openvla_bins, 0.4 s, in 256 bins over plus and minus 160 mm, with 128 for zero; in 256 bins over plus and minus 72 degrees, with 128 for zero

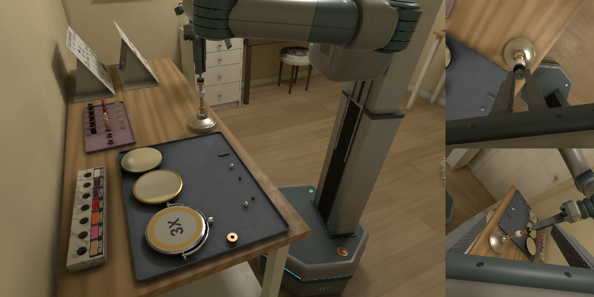R -11 -484 1203, 20 81 -55, -57 -36 -74, 128. L -83 -294 1050, -1 81 58, 43 -52 74, 19. Base. Camera 614, 0 -81 -58

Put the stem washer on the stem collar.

128 128 128 128 128 128 255 128 130 129 128 128 128 0 128 128 128
